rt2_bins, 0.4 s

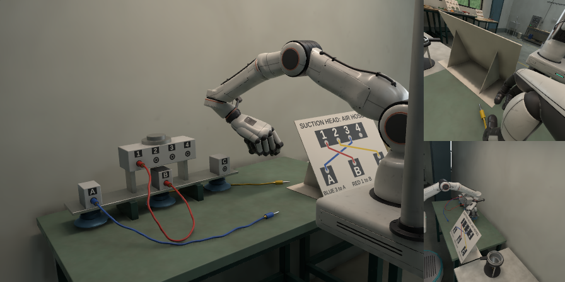R 665 -31 118, 9 -35 -93, -92 -39 6, 15, tips 24 41 154, 24 93 156, 9 62 106, -14 57 93, -31 55 84. Base. Camera -464 816 490, 86 -46 -21, -48 -87 -4

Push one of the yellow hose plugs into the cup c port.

0 125 134 125 123 120 72 227 128 128 128 128 128 128 128 128 128 128 128 128 128 128 128 128 128 128
